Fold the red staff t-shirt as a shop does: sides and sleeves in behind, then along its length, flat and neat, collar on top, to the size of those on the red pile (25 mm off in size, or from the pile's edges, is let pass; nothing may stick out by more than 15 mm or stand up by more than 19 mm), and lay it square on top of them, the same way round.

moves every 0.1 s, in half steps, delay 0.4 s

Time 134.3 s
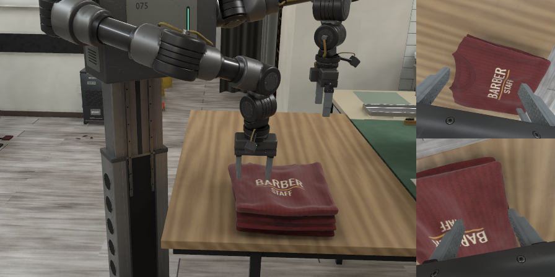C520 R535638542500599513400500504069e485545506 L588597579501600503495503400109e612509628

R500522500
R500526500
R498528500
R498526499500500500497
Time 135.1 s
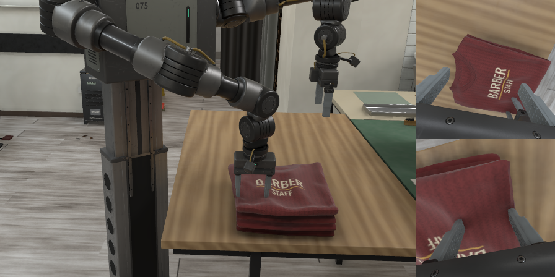C520 R535651543500599513400500504069e486554510 L588597579501600503495503400109e612509628

hold
hold
hold
hold
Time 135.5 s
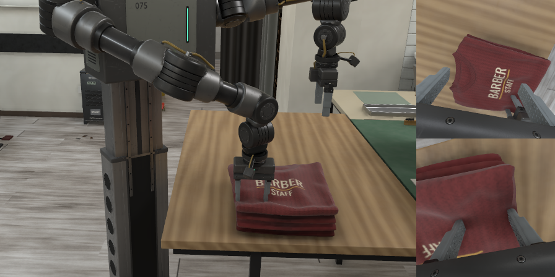C520 R535654543501599514400500504068e485557511 L588597579501600503495503400109e612509628

hold
hold
hold
hold
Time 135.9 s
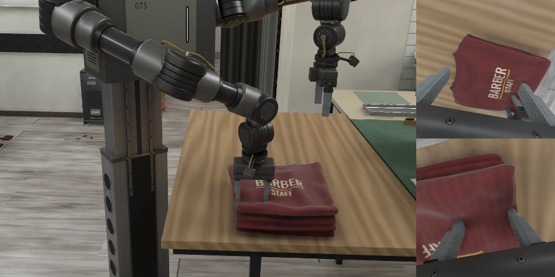C520 R535654543501599514400500504068e486557511 L588597579501600503495503400109e612509628

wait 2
R500498498
R499478494
R500460492
R499442490
R496434493
R496430493
R498430490
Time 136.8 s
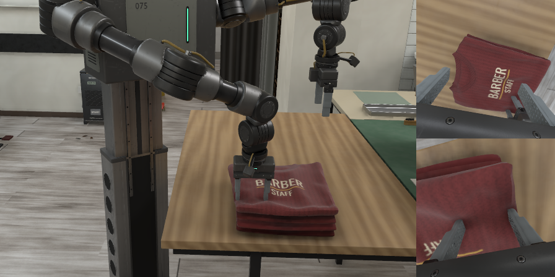C520 R535653543501599514400500504068e485556510 L588597579501600503495503400109e612509628

R499430490500500500504
R500434492
R498438492e501446487
R498446492e502442491
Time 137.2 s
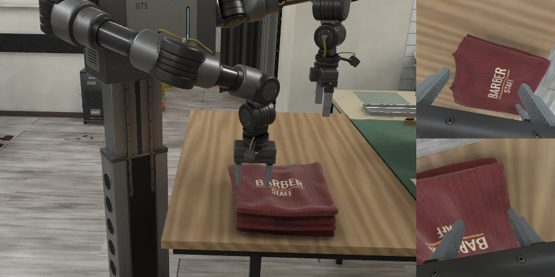C520 R534639541501599514400500504068e485547505 L588597579501600503495503400109e612509628

R497456495500500502497e497456495
R499476496e501484498
R500492498
hold
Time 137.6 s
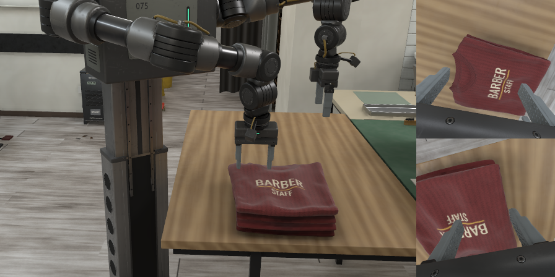C520 R535625539501599514400501505072e484537501 L588597579501600504495504400109e612509628

hold
hold
hold
hold
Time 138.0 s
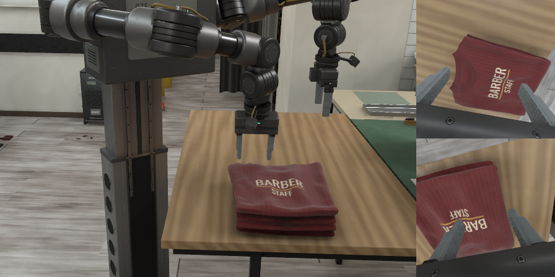C520 R534619538500599514400500505069e483532500 L588597579501600503495503400109e612509628

R498500499 L499500496 B500500501
B500500503
R497500497 L499500496 B500500505
R497500497500502500500 L497500497 B500500506
R497500497 L498500492500502500500 B500500507
R495500495500502500500 L498500490 B500500509
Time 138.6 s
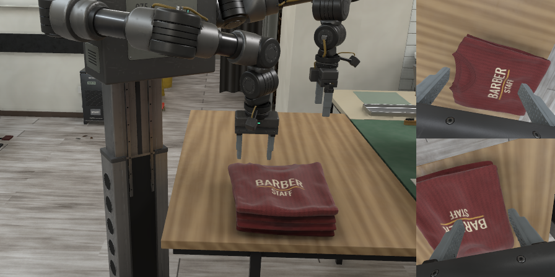C520 R534619538500599514400500504069e483532500 L588597579501600503495503400109e612509628

R492500492500504500500 L497500486500504500500 B500500510
R491500490 L496500483500504500500 B500500511
R489500488500504500500 L495498481500504500500 B500500512
R488500486500504500500 L495498479500504500500 B500500514
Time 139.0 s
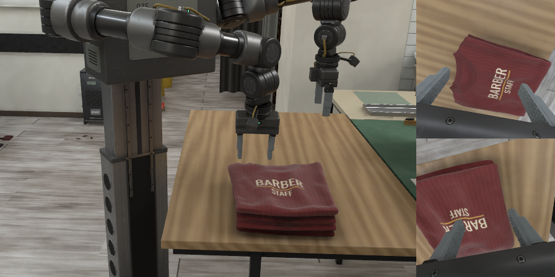C520 R535619539500599514400500504069e485532500 L589597580501600504496504400109e611509629

R488500486500506500500 L494500477500506500500 B500500515
R486500485500506500500 L496500474500506500500 B500500516
R485500483500506500500 L495500470500506500500 B500500517
R485500481500506500500 L494500468500506500500 B500500518
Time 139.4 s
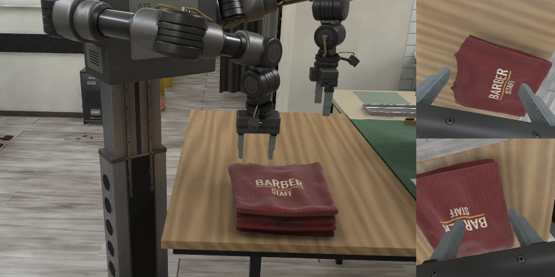C520 R535619539500599514400500503069e486532498 L589597581500600504497504400109e610508631

R482500480500506500500 L494500467500508500500 B500500519
R480500478500508500500 L493498465500508500500 B500500520
R480500478500508500500 L491500463500508500500 B500500520
R480500476500508500500 L492500461498508500500 B500500521
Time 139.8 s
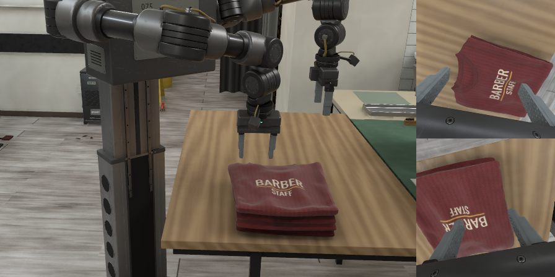C520 R536619540500599514400500502069e489532496 L589597582500600504498504400109e609507632

R482500476500508500500 L492500461498508500500 B500500522
R480500476500510500500 L492500459500508500500 B500500523
R480500476500510500500 L491500457500510500500e494486450 B500500523
R479500472500510500500 L491498455500510500500e494488452 B500500524
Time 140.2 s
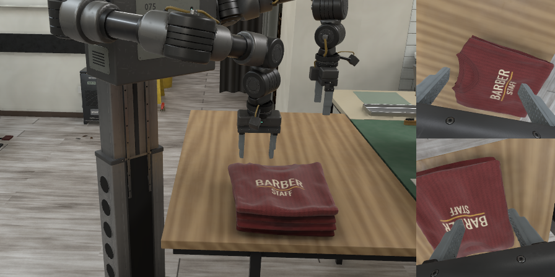C520 R536619540500599514400500502069e492533493 L589597583500600504498504400109e607506633

R477500473500508500500 L491498455500510500500e494492452 B500500524
R476500471500508500500 L490500453500510500500 B500500525
R476500471500510500500 L492500452500510500500 B500500525
R476500471500510500500 L492500452500510500500 B500500525
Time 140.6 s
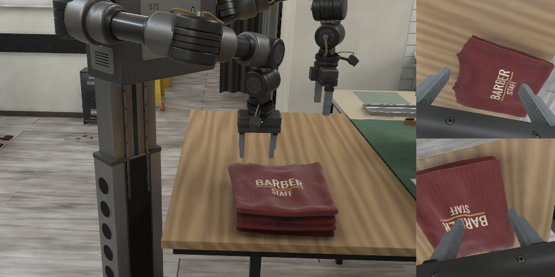C520 R536619541500599514400500502069e495534490 L589597583500600504498504400109e605504634

R476500471500510500500 L490500453500510500500 B500500525
R476500471500512500500 L490500451500510500500 B500500525
R474498471500512500500 L490500451498510499500 B500500524
R474498470500510502500e479494472 L490498451498510499500 B500500524
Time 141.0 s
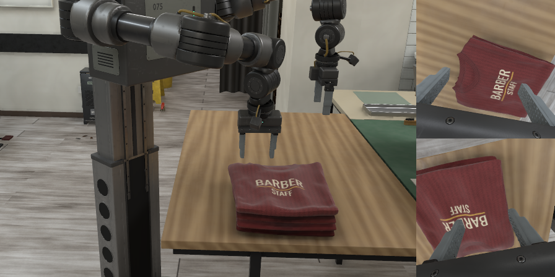C520 R536619541500599514400500501069e499534487 L589597583500600504498504400109e602503635

R476500469500510502500 L490498451500510500500 B500500524
R476500471500510500500 L492500451500510500500 B500500524
R477500473500510500500 L492502452500510500500 B500500524
R477500473500510500500 L491500455500510500500 B500500523
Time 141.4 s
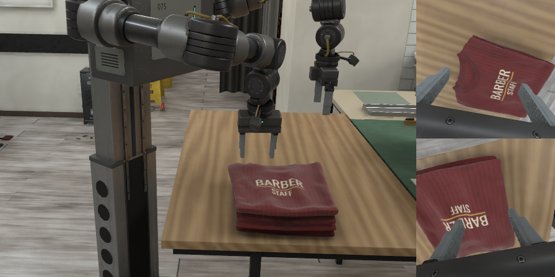C520 R536619541501599514400501502069e502535484 L589597583500600504499504400109e598503635

R477500473500510500500 L491498455500510500500 B500500522
R477500473500510500500 L491498455500510500500 B500500521
R477500475500508500500 L491500455498510500500 B500500521
R479500474500508500500 L491500457498510500500e490496459 B500500520
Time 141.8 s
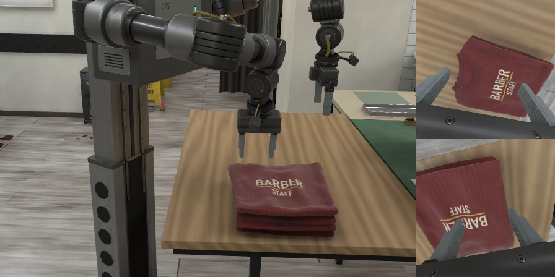C520 R536619540500599514400500502069e506534481 L589597583500600504498504400109e595503636

R482500476500508500500 L492500459500508500500 B500500519
R480500476500508500500 L492500461500508498500 B500500518
R480500476500508500500 L493500463500508500500 B500500517
R480500478500508502500 L493500465500508500500 B500500516
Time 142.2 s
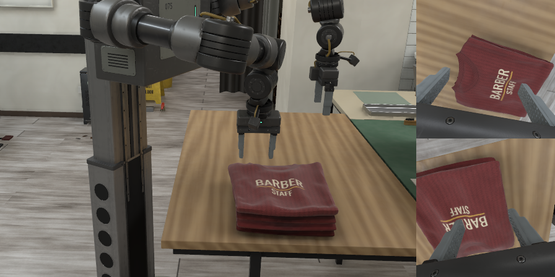C520 R536619540501599514400500502069e509535478 L589597582500600504497504400109e591503635

R482500480499508502500 L494500467500508500500 B500500514
R485500483498506500500 L494500468500506500500 B500500513
R485500483500506500500 L493498471500506500500 B500500512
R486500485500506500500 L494498475 B500500511
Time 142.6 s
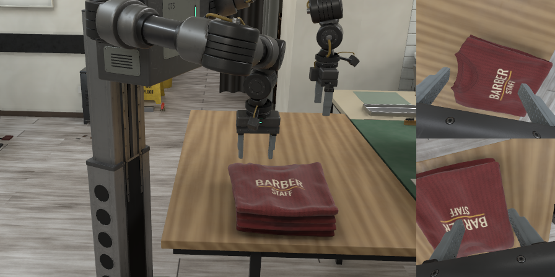C520 R535619539501599514400501503069e512535476 L589597581500600504497504400109e588503635

R488500486500506500500 L494500477500506498500 B500500510
R488500486500504500500 L497500478 B500500508
R489500488500504500500 L498500482500504500500 B500500507
R491500490500504500500 L496500484 B500500505
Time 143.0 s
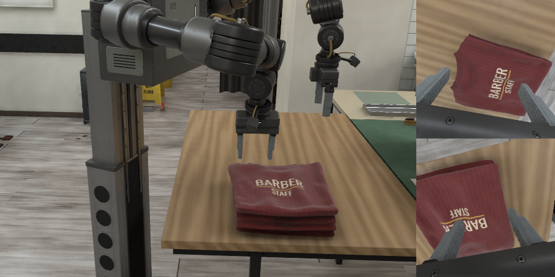C520 R535619539500599514400500504069e514535475 L589597580500600504496504400109e585503633

R494500491 L497500486500504500500 B500500504
R494500493500502500500 L497500488 B500500503
R495500495 L498500492
R495498497500502500500 L499500494
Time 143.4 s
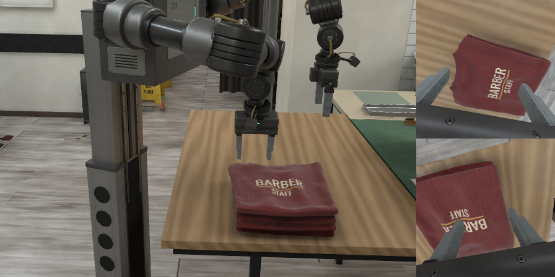C520 R534619538501599514400500505069e515535474 L588597579500600504495504400109e583503632

R497498497 L499498494498502500500
hold
L500500500500500500500
hold
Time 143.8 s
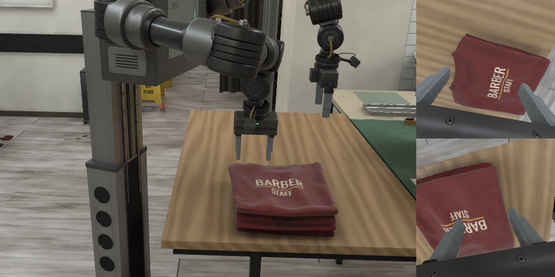C520 R533619537501599514400500505069e514535473 L588597578500600504494504400109e582503631

L500500500
hold
hold
R496500509500486498503e511486512 L502506501
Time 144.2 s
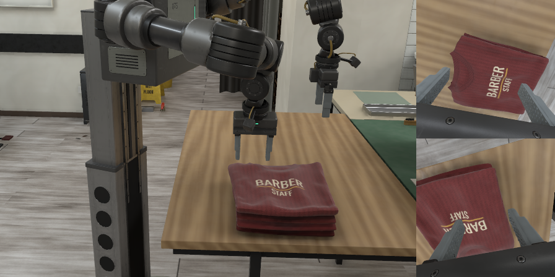C520 R533619537501599514400500506069e514535472 L588597577500600503494503400109e582504631

R492500518498470499506e522474521 L507512502500500500497
R490500525498464499500e525478527 L512516505498500500507
R488500528498464499503 L514520507498500500505
R487502532497464497500 L514522507
R488504534497464497503 L515524502500500500506
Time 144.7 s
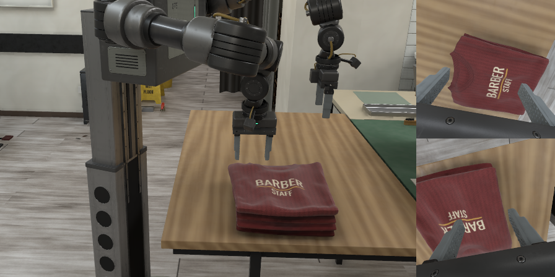C520 R532619538501599513400501499072e515534473 L588598577500600504494504400109e582504630

R485504537498464499500e531492542 L515526502
R485506537498464499503e535478549 L516530504
R486506541498464499500e534486551 L518530506498498499500
R482508544498464499503e530502552 L518532508498498499495
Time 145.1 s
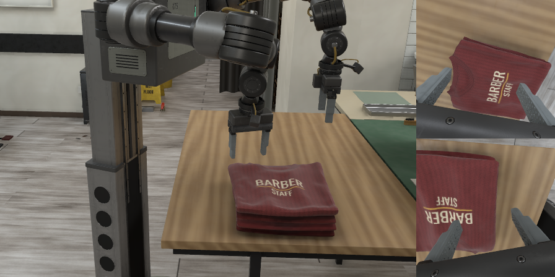C520 R530620544499599511404502473081e520531479 L591602578500600503494503400102e583507631

R484508543497464497500e528508553 L518532508
R482512542497464497503e528510553 L516536506e502512500
R484514541498464499500e526510553 L516536504e504524499
R484514541498464499503 L515536502498500500496e504530499
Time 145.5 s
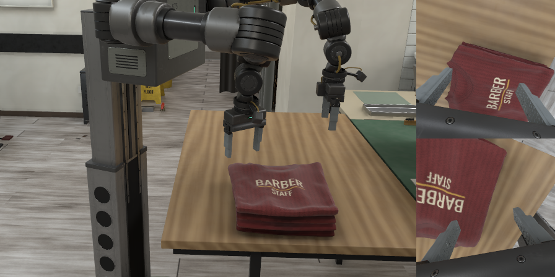C520 R527621552498600509414502449087e527529489 L595608579500600502494502400097e584511631

R484514541498464499500 L514538505e505532503
R484514541497464497503 L514538507
R485516539497464497500 L514538505
R485518537498464499503 L509538504500500500496
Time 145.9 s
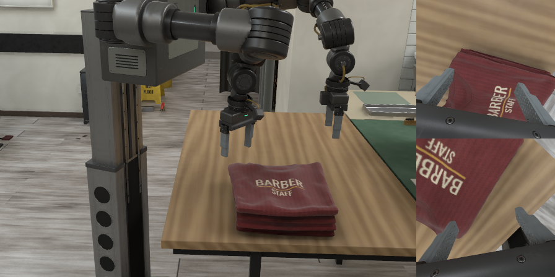C520 R523624561497600506431503428093e533531500 L598616580500600502495502400093e585516631

R486520534500464498500 L509536502
R488522534499464496503 L509536502
R487526532497464497500 L509534502498500499500
R489528530498464499503 L509532502498498499496
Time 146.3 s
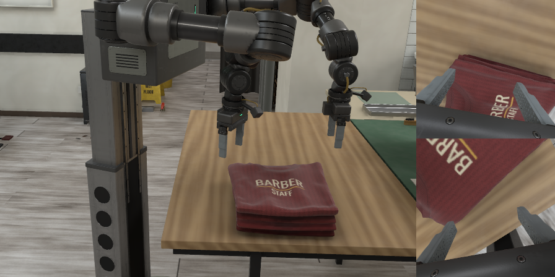C520 R520627569498600503453502412099e537534512 L601624581500600501495501400089e585522631

R490528527498466499500 L507530504
R490526525498470499500 L505530503
R491524521498482499500 L504528501
R492522518500494498500 L504524501
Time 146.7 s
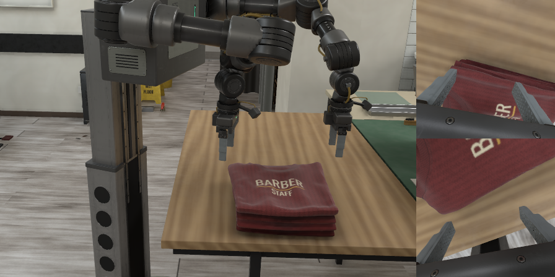C520 R517632576499600502478501403105e539539523 L603631581500600501495501400085e585528630

R494520516 L502520501
R495516514 L502516501
R496510507 L500510500
R499504502
